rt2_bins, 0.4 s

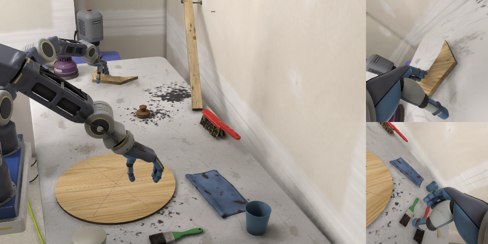R 631 -300 933, 0 0 -100, 100 0 0, 44, tips 12 11 105, 18 67 105, 3 68 105, -11 68 102. L 615 806 777, 5 7 -100, -52 -85 -9, 81, tips 13 11 103, 17 -89 104, 3 -90 105, -10 -90 102. Camera 472 -1308 1630, 22 86 -46, 97 -24 2

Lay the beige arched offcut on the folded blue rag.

0 128 128 128 128 128 128 116 128 128 128 128 128 128 128 128 128 128 128 128 128 128 107 128 128 128 0 128 128 128 128 128 128 128 128 128 128 128 128
